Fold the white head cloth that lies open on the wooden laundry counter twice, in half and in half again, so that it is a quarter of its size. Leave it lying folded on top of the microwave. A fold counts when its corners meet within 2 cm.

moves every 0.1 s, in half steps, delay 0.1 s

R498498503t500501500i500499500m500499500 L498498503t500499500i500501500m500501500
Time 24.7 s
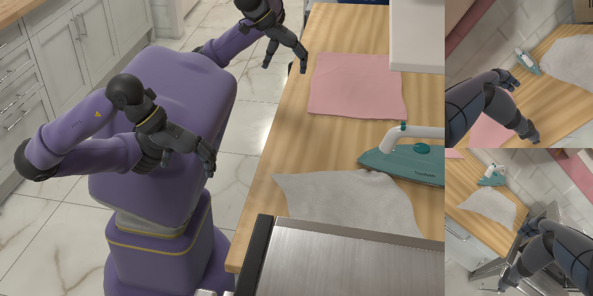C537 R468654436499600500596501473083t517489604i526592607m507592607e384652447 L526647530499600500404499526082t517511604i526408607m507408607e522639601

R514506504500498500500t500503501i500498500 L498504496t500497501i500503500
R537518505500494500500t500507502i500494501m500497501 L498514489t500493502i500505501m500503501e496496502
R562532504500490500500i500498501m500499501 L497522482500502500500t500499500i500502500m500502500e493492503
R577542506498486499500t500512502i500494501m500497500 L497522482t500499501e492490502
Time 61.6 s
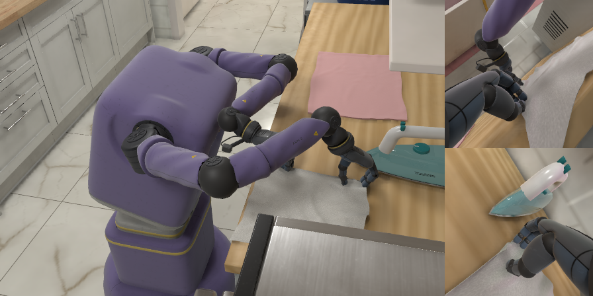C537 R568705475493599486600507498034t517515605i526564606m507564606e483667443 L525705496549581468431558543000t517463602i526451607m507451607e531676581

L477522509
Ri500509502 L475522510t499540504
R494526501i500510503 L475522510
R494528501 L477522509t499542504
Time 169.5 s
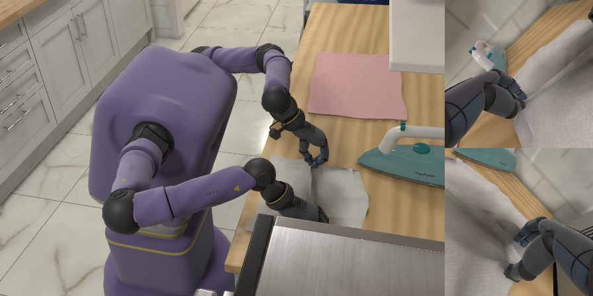C537 R530705434500600500598500479050t517504605i526570606m507570606e433669422 L542698490500600500402500521000t518462604i526452605m507452605e520662572

Rm500509499
Rt500501501i500497500m500501500
R496504502t500513501i500490500m500494500
Rt501525500i500483498m500490500
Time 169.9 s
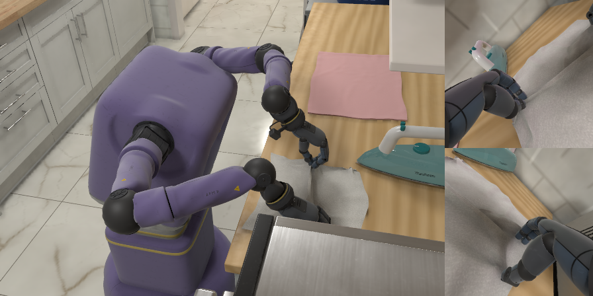C537 R530705434500600500598500479062t517499605i526576606m507576606e433669422 L542698490500600500402500521000t518462604i526452605m507452605e520662572

R499506502t502534496i500479495m500488498
R500506500t502527496i500483496m500492499
Rt501512497i500492498m500499500
Rt499489502i500507502m500511502
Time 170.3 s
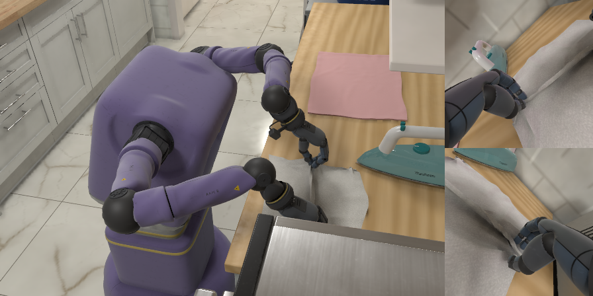C537 R530705435500600500598500479017t518527603i526560604m507560604e433669422 L542698490500600500402500521000t518462604i526452605m507452605e520662572

Rt499473504i500519503m500520503
Rt499471503i500520502m500520502
R496504502t499472500m500514500
Rt500478498m500506500
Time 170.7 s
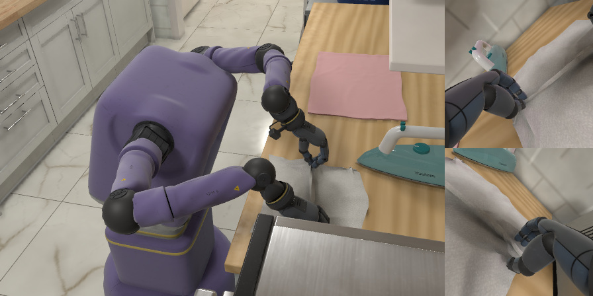C537 R530705434501600500598499479052t517509606i526576607m507576607e433669422 L542698490500600500402500521000t518462604i526452605m507452605e520662572

Rt500485497
Rt500489497i500503500m500503500
Rt500490497i500507500m500508500
Rt500497500i500508500m500508500
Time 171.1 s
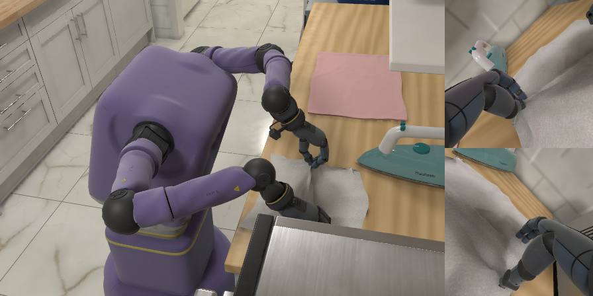C537 R530705434501600500598499479075t517490603i526581606m507581606e433670422 L542698490500600500402500521000t518462604i526452605m507452605e520662572

Rt500504502i500507500m500507500
R498504503t500507503i500505500m500505500
Rt500501501i500510500m500510500
R499504502i500509499m500509499
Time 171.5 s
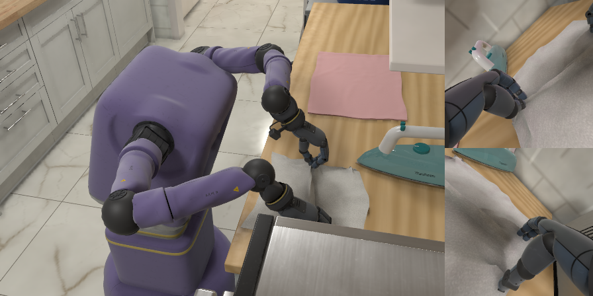C537 R530706435501600500598499479083t516490604i526589606m507589606e433670422 L542698490500600500402500521000t518462604i526452605m507452605e520662572

Ri500504500m500508499
Ri500499500m500503499
R496504502t501500500i500496501m500501500
Ri500495501m500500501
Ri500494501m500499500
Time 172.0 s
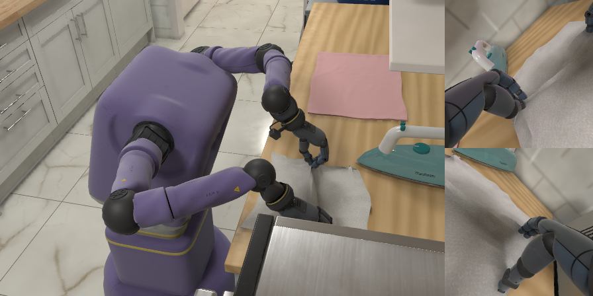C537 R530706434501600500598499479083t517488604i526595606m507595606e433669422 L542698490500600500402500521000t518462604i526452605m507452605e520662572

Ri500494501m500498500
R499496502500500500500t501501500i500494500m500498500
R498488503i500494501
R496476502t500505502m500497501
R495468504i500496500m500496500
R492468505t499505502m500498500
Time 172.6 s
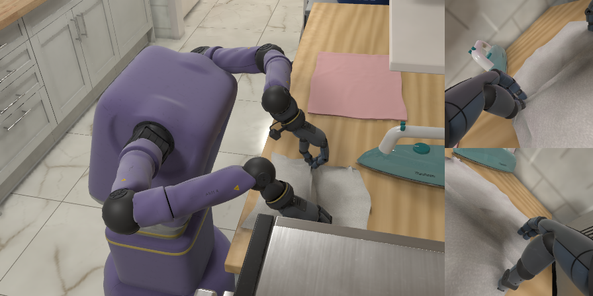C537 R530703434501600500598499479083t517491605i526591607m507591607e433668423 L542698490500600500402500521000t518462604i526452605m507452605e520662572

R490472505t499514501i500489500m500489500
R487480506t500512500i500488500m500488500
R487488506i500488500m500488500
R487494506t500507499i500489500m500489500
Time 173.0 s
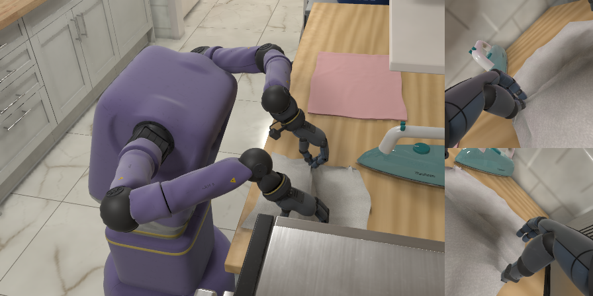C537 R528698435501600500598499479064t517502607i526582607m507582607e432668423 L542698490500600500402500521000t518462604i526452605m507452605e520662572

Rt500511500i500488500m500488500
Rt500512500i500488500m500488500
Rt500506500i500497500m500499500
Rt500498500i500499500m500499500
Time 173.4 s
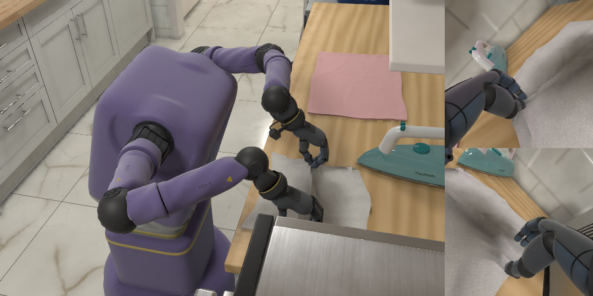C537 R527698435501600500598499479037t517514606i526566607m507566607e431668422 L542698490500600500402500521000t518462604i526452605m507452605e520662572

Rt500502500i500497500m500497500
R496496502t500507499i500493499m500496499
Rt500502500i500497500m500497500
Rt500507499i500494499m500497499
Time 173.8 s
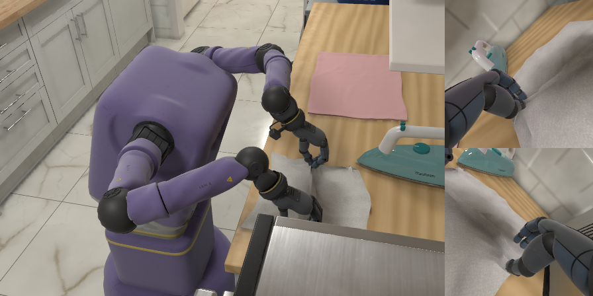C537 R526698435501600500598499479031t517517605i526563606m507563606e431668422 L542698490500600500402500521000t518462604i526452605m507452605e520662572

R499498502t500503500i500495500m500495500
R499502502
R499506502t500503500i500496500m500496500
R499508502t500505499i500497499m500499500
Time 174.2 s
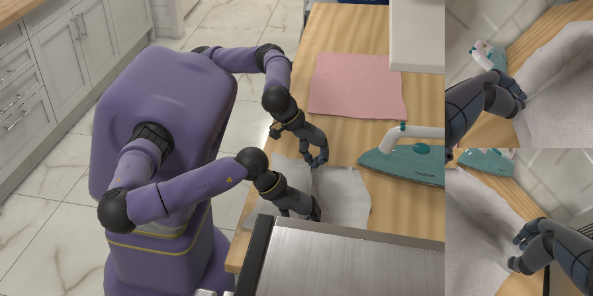C537 R526699435501600500598499479023t517521605i526559606m507559606e431669422 L542698490500600500402500521000t518462604i526452605m507452605e520662572

R499510502t500499500i500499500
R499512502t500504499i500497499m500498500
R498512503t500498501i500500501m500500501
R498514503t500504500i500497500m500499500
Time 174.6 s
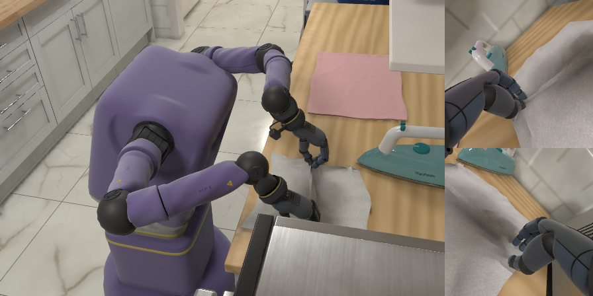C537 R526701435501600500598499479019t517523605i526557606m507557606e430670422 L542698490500600500402500521000t518462604i526452605m507452605e520662572

R498512503t500499501i500501501m500501501
R499508502
R499504502t500499500i500501500m500501500
hold
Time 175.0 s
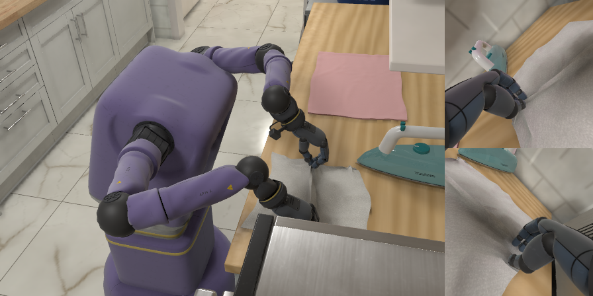C537 R526705435501600500598499479018t517524606i526557607m507557607e430671422 L542698490500600500402500521000t518462604i526452605m507452605e520662572

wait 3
R498498503
R498502503
R499504502
Rt500499501
R499506502
Rt500501501i500498500m500498500
Rt501507498i500495498m500497499
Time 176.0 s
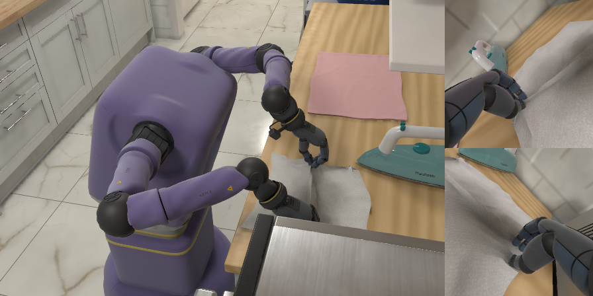C537 R527705435501600500598499479018t516523606i526557606m507557606e430671422 L542698490500600500402500521000t518462604i526452605m507452605e520662572

R499506502t502519494i500488495m500493498
R499504502t503526490i500483493m500491497
Ri500486494
R496500502t502517491i500486493m500494498
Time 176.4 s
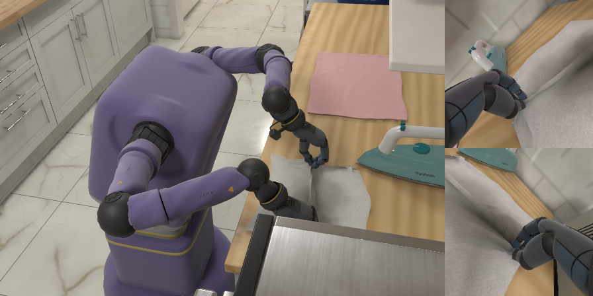C537 R527706435501600500598499479000t518537602i526549604m507549604e430671422 L542698490500600500402500521000t518462604i526452605m507452605e520662572

hold
R498502503t503516493i500487494
Rt502515493m500495499
R498504503t502513494i500489495
Rt502511495i500490496m500496499
Rt501508497i500492497m500497500
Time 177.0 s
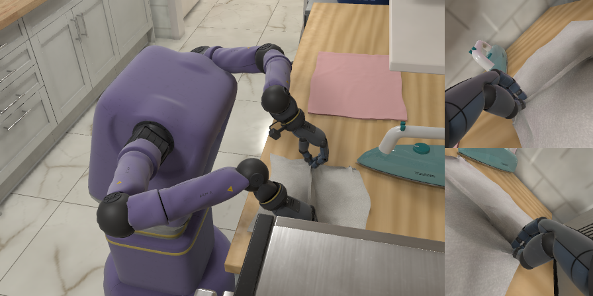C537 R527706435501600500598499479000t517538602i526547605m507547605e430671422 L542698490500600500402500521000t518462604i526452605m507452605e520662572

Rt501505498i500494498m500498500
Rt501503500i500496499m500499501
R496506502t501502500i500497499
R496506502501500503500t501500501i500498500m500501501
Rt500499501i500499500
Rt500498501
R499496502500500500500t500497501i500500501m500501501
Rt500496501i500501501
R496494502499500502500m500501501
R495490504t500497501i500502501m500503501
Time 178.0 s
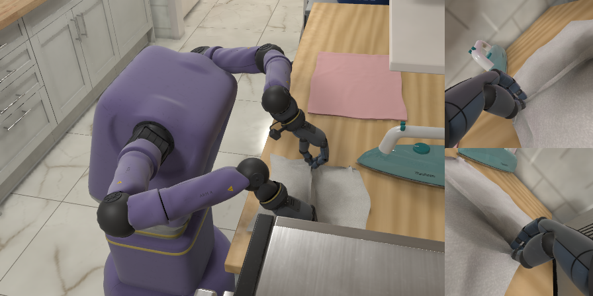C537 R527705435501600500598499479000t517534604i526548606m507548606e430671422 L542698490500600500402500521000t518462604i526452605m507452605e520662572

R498484503t500494501i500505501m500505501
R501478503t500492501i500507500m500507500
R503478502t500492501i500507500m500507500
R507482500t500495500i500504500m500504500
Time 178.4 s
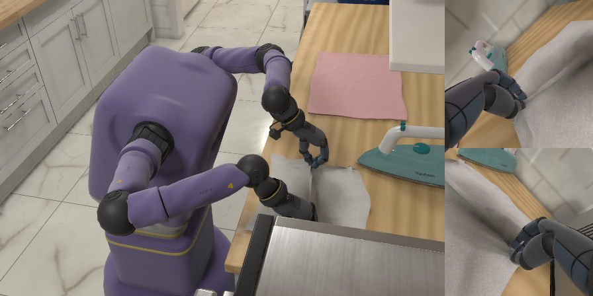C537 R527702435500600500598500479010t517528605i526554607m507554607e431669422 L542698490500600500402500521000t518462604i526452605m507452605e520662572

R510486499
R507492500
hold
hold
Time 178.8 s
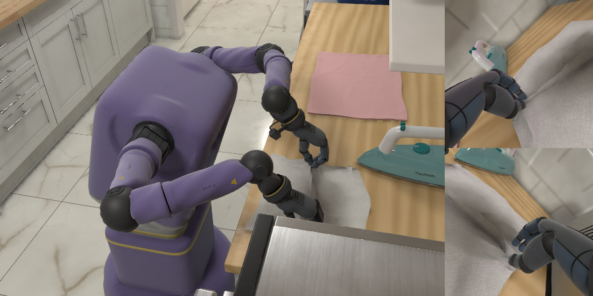C537 R529700435500600499598500479016t517524605i526556607m507556607e432667423 L542698490500600500402500521000t518462604i526452605m507452605e520662572

R499498502t500498500i500502500m500502500
R499500502
R499504502t500498500
R497506501
R499508502
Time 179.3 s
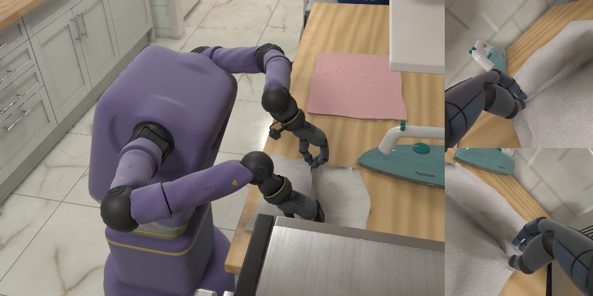C537 R529701434500600499598500479020t517523605i526558607m507558607e432668423 L542698490500600500402500521000t518462604i526452605m507452605e520662572

R498512503
R498512503
R498508503
R499502502
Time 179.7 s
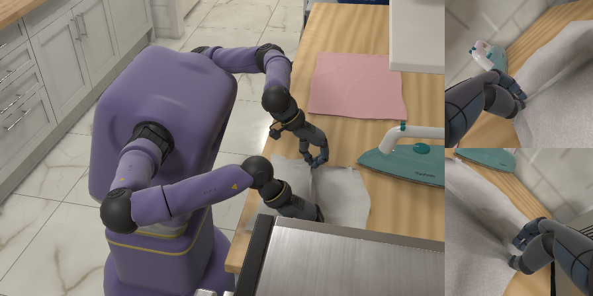C537 R529704434500600500598500479020t517522605i526558607m507558607e432669422 L542698490500600500402500521000t518462604i526452605m507452605e520662572

hold
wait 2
R498498503
R498502503
R498504503
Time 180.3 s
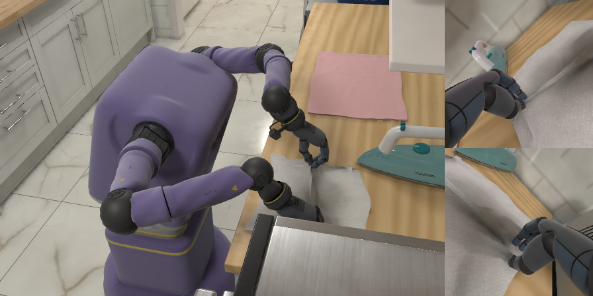C537 R529705434500600499598499479020t517522605i526558607m507558607e432669422 L542698490500600500402500521000t518462604i526452605m507452605e520662572

R499506502
R499506502
Rm500501500
Rt501504499i500497499m500498499
Rt501513497i500491497m500495498
Rt502521494i500486495m500492498
Rt503523492i500486494m500493498
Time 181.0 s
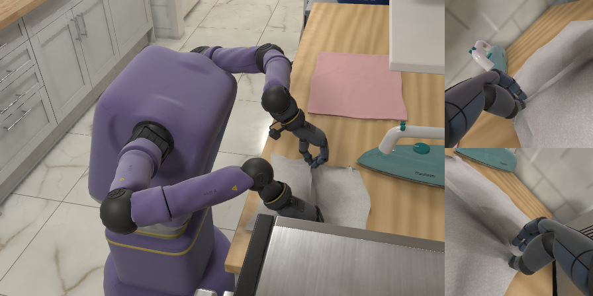C537 R529705434500600500598500479011t517527604i526554605m507554605e432669422 L542698490500600500402500521000t518462604i526452605m507452605e520662572

Rt503521491i500485493m500493498
Ri500487494m500495499
R496502502t502514494i500488495
Rt502511495i500489495m500496499
R496504502t501509497i500491497m500497500
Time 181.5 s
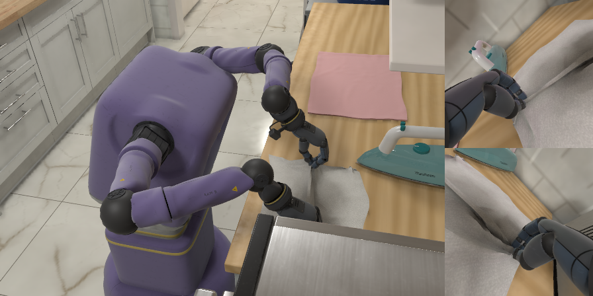C537 R529706434501600499598499479000t517538602i526548604m507548604e432669422 L542698490500600500402500521000t518462604i526452605m507452605e520662572

Rt501504499i500494498m500498500
R496506502t501501501i500496500m500500501
Rt500499501i500497500
Rt500498501i500499500
Rt500497501m500501501
Rt500497501i500500501
Rt500496502i500501501m500502501
hold
Rt500496501
Rt500496501
Rt500499500i500499500m500500501
Rt500504499i500495499m500498500
Rt501510497i500492497m500497499
hold
Ri500493497m500497499
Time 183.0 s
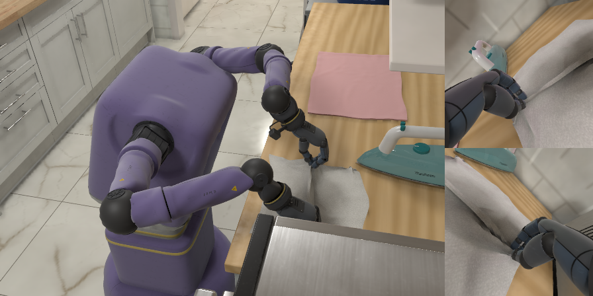C537 R529705434501600499598499479000t517536604i526547605m507547605e432669422 L542698490500600500402500521000t518462604i526452605m507452605e520662572

hold
Rt501510496
Ri500492497
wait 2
R499496502
R496492502
R498484503
R497474505
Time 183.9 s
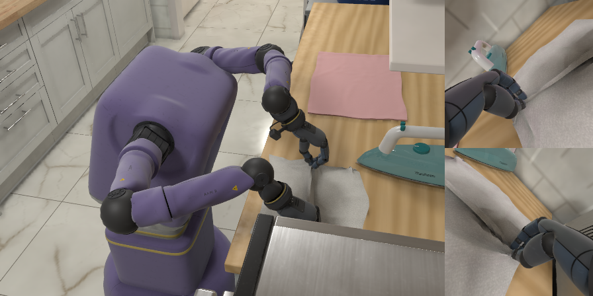C537 R529705434500600500598500479000t517536604i526547606m507547606e432669422 L542698490500600500402500521000t518462604i526452605m507452605e520662572

R498470506
R498476506
R498484503
R499492502
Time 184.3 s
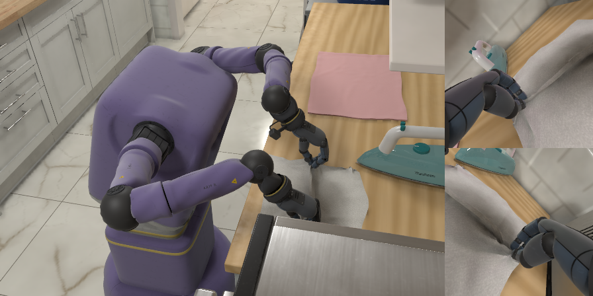C537 R529700435500600499598500479000t517536604i526547606m507547606e432667423 L542698490500600500402500521000t518462604i526452605m507452605e520662572

hold
hold
R482472510 L483472508
R466446516502500501500 L465446513
R448428522501502503500 L450430518501502503500m500510496e477448509
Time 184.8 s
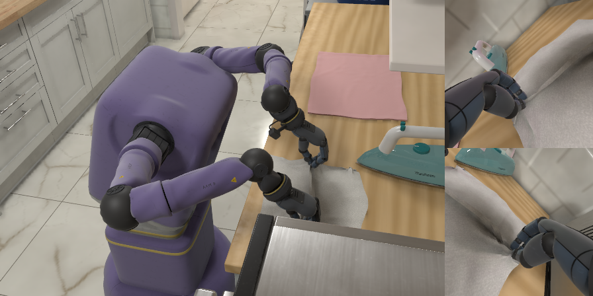C537 R527696436500600500598500479000t517536604i526547606m507547606e430666423 L540694491500600500402500521000t518462604i526452605m507452605e519659572

R440426523501502506500 L444426521501502506500e468432513
R431426527503502507500 L434424525500502507500e465430518
R423428532502502508500 L424426530501502510500t503476486e465436518
R415438533501502513500 L417436533504502512500i500518489e461442520
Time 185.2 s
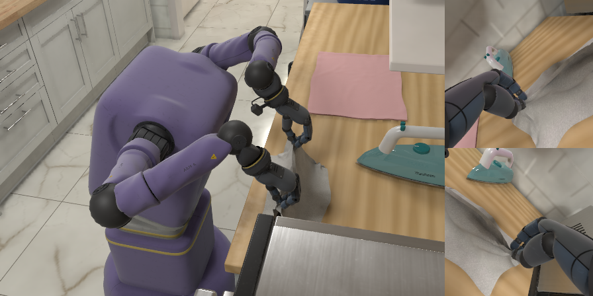C537 R513680441497600501597503477000t517536604i526547606m507547606e425665424 L526679496496600500403496522000t518462604i526452606m507452606e512644577

R412450534503502514500 L416450532505502515500e466454516
R409472535504502517500 L412472534504502517500e474462519
R409494535504500519500 L412496534504502517500e485474519
R416518532504500519500 L419522531505502518500e500492512
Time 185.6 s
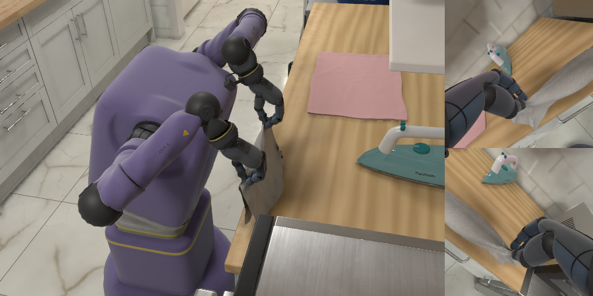C537 R494672448486599503596514476000t517536604i526547606m507547606e419667424 L507671503485599504404485523000t518462604i526452606m507452606e505634581

R428538528505502518500 L432542525505502518500e513506506
R452558519505502515500 L458560518503500514500e522518500
R481570511504500509500 L485570509502500508500e525524497
R512570500501500503500 L515568498501500503500
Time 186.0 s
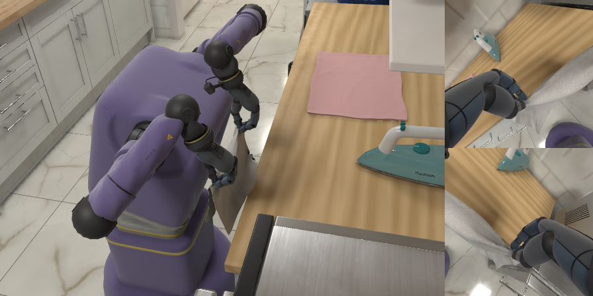C537 R480682453475597507594526476000t517536604i526547606m507547606e416677422 L495681507475597507406474523000t518462604i526452606m507452606e509637582

R536560492498500499500 L539556491498500496500
R556544486497500493500 L558542487498500492500e529534492
R569528485498500489500 L569528485498500489500
R576518482498500489500 L576518482498500489500
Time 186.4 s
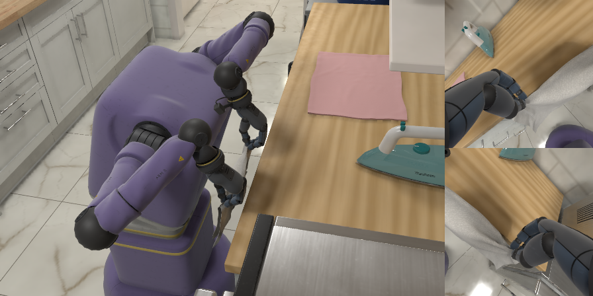C537 R488694451477597506594524476000t517536604i526547606m507547606e417680422 L503692505477597506406476523000t518462604i526452606m507452606e513641581

R579512479498500489500 L581514481496500491500e523534493
R585510478498500489500 L583512482496500491500e525542490
R587508479496500491500 L583510482496500491500e523544486
R587508479496500491500 L584508480496500491500e521548485
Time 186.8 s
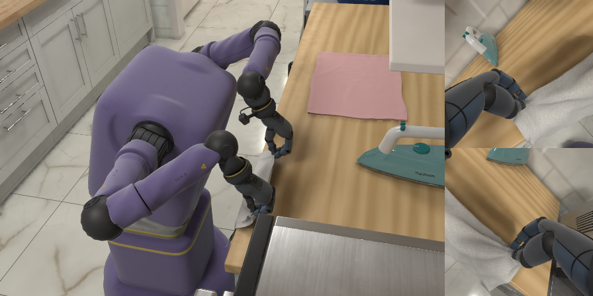C537 R505698446484599505596517476000t517536604i526547606m507547606e422672422 L521696500484599504404483524000t518462604i526452606m507452606e518648580

R584506480498500489500 L581508481496500491500
R577506480498500489500 L573510482499500490500
R567504484496500488500e528484504 L565506484498500489500e506538483
R558504487496500488500e543488506 L555506488498500489500
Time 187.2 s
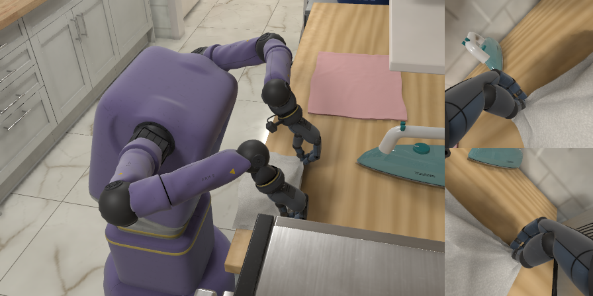C537 R526701440491600502597510476000t517536604i526547606m507547606e435663424 L541699494491600503403491524000t518462604i526452606m507452606e521659576

R552504488498502489500 L550506492496500491500
R544502490498500489500 L543504492495500490500
R536502492496500491500 L536504492496500491500e500524488
R519500496 L519500496499500494500e499520490
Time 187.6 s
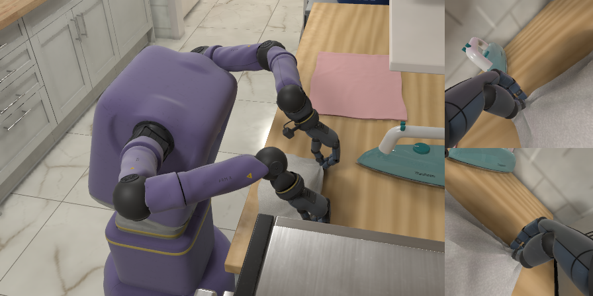C537 R536703438498600501597502476000t517536604i526547606m507547606e440662425 L551701492497600500403497524000t518462604i526452606m507452606e521661574

R504498500499500497500 L504498500499500497500e500512493
R499496502
hold
hold
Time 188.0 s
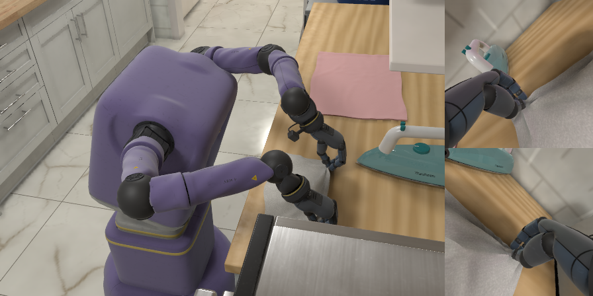C537 R539703437500600500597500476000t517536604i526547606m507547606e442662425 L554701491500600500403500524000t518462604i526452606m507452606e521663573

R498496503
hold
hold
hold
hold
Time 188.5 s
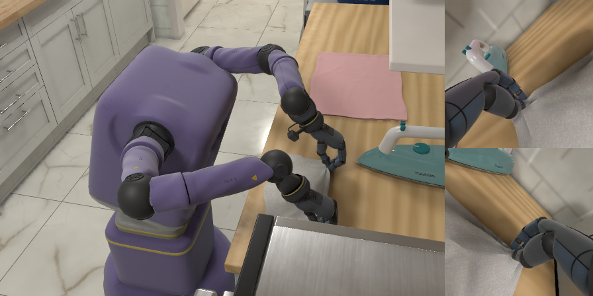C537 R539703437500600500597500476000t517536604i526547606m507547606e441662425 L554701491500600500403500524000t518462604i526452606m507452606e521663573

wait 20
Rt501506498i500496498m500500499 Lt502483491i500513493m500506497
Rt500494501i500506500m500508501 Lt500501499i500500498m500496500
Rt500485502i500514501m500514501 Lt499517502i500488501m500488501
Rt500482502i500515501m500515501 Lt499521502i500486501m500487501
Ri500510501m500510501 Lt499520502i500487501m500488501
Rt500493500i500504500m500504500 Lt500509500i500494500
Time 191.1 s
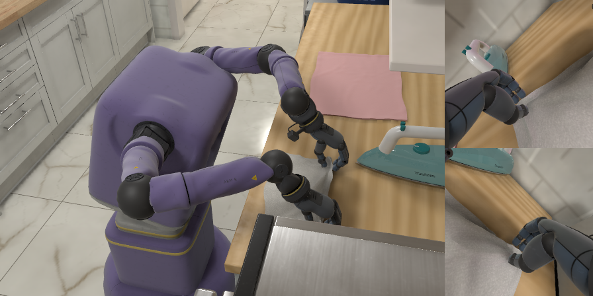C537 R539703437500600500597500476025t517521606i526561607m507561607e441662425 L554701491500600500403500524024t517479605i526440606m507440606e521663573

Lt500503500i500498500m500498500
hold
hold
R498494503 L498496503
R499478502 L500478504
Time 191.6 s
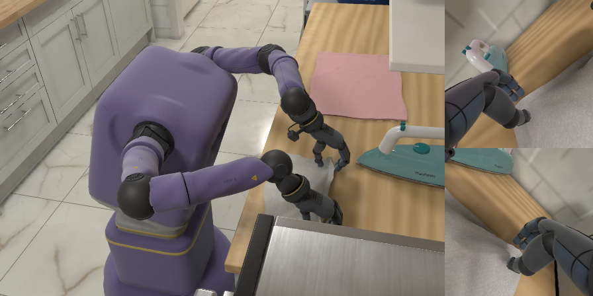C537 R539703437500600500597500476028t517518606i526562607m507562607e441662425 L554701491500600500403500524029t517482605i526438606m507438606e521663573

R499458502500498500500 L502452508500502500500
R491446499501492498500 L497438519498506499500
R482444498499488497500 L491440532499512497500
R475448498499484497500 L484448551498520496500
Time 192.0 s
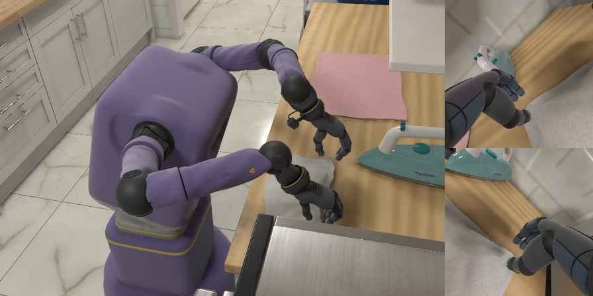C537 R537693436501600500598499481028t517518606i526562607m507562607e440660426 L553690494501600499404501529029t517482605i526438606m507438606e522658577

R471452498499480497500 L475460569498526496500
R463458498498476499500 L469468582498532496500e542478605
R456462495499472497500 L465470589496534495500e536482611
R451464495499470497500 L464470591496534495500e531494612
